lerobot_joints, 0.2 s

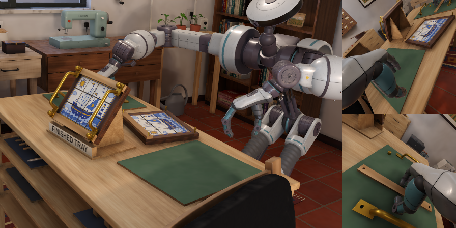R joints -34 85 67 116 64 -57 39, 633 -571 9, -1 0 -100, 98 -20 -1, 25, tips 24 25 135, 25 87 135, 8 55 93. L joints 146 71 -104 118 96 -54 3, 679 257 121, 0 0 -100, -71 70 0, 66, tips 21 -15 153, 30 -101 155, 5 -101 154. Torso joints 284. Base. Camera 1996 1104 693, -70 -63 -32, -69 72 8
{"right_j1.pos": -34.4, "right_j2.pos": 84.6, "right_j3.pos": 66.7, "right_j4.pos": 115.8, "right_j5.pos": 64.3, "right_j6.pos": -57.5, "right_j7.pos": 39.4, "right_grip.pos": 21, "right_thumb_x.pos": 23.6, "right_thumb_y.pos": 25.5, "right_thumb_z.pos": 135.0, "right_index_x.pos": 25.0, "right_index_y.pos": 87.2, "right_index_z.pos": 135.2, "right_middle_x.pos": 8.3, "right_middle_y.pos": 54.5, "right_middle_z.pos": 92.7, "left_j1.pos": 145.9, "left_j2.pos": 70.5, "left_j3.pos": -104.1, "left_j4.pos": 118.0, "left_j5.pos": 96.2, "left_j6.pos": -54.1, "left_j7.pos": 3.0, "left_grip.pos": 55, "left_thumb_x.pos": 21.0, "left_thumb_y.pos": -14.8, "left_thumb_z.pos": 153.1, "left_index_x.pos": 30.2, "left_index_y.pos": -101.3, "left_index_z.pos": 154.8, "left_middle_x.pos": 5.5, "left_middle_y.pos": -100.7, "left_middle_z.pos": 154.4, "t1.pos": 284.4, "forward.pos": 0.0, "left.pos": 0.0, "turn_left.pos": 0.0}

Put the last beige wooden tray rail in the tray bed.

{"right_j1.pos": -34.6, "right_j2.pos": 84.5, "right_j3.pos": 66.4, "right_j4.pos": 115.7, "right_j5.pos": 63.9, "right_j6.pos": -56.7, "right_j7.pos": 39.6, "right_grip.pos": 21, "right_thumb_x.pos": 23.6, "right_thumb_y.pos": 24.5, "right_thumb_z.pos": 139.0, "right_index_x.pos": 25.0, "right_index_y.pos": 84.4, "right_index_z.pos": 134.3, "right_middle_x.pos": 8.3, "right_middle_y.pos": 53.5, "right_middle_z.pos": 88.7, "left_j1.pos": 145.9, "left_j2.pos": 70.3, "left_j3.pos": -104.1, "left_j4.pos": 117.9, "left_j5.pos": 96.1, "left_j6.pos": -54.1, "left_j7.pos": 3.1, "left_grip.pos": 55, "left_thumb_x.pos": 20.9, "left_thumb_y.pos": -14.9, "left_thumb_z.pos": 153.2, "left_index_x.pos": 30.2, "left_index_y.pos": -101.5, "left_index_z.pos": 154.8, "left_middle_x.pos": 5.5, "left_middle_y.pos": -100.0, "left_middle_z.pos": 154.4, "t1.pos": 284.4, "forward.pos": 0.0, "left.pos": 0.0, "turn_left.pos": 0.0}
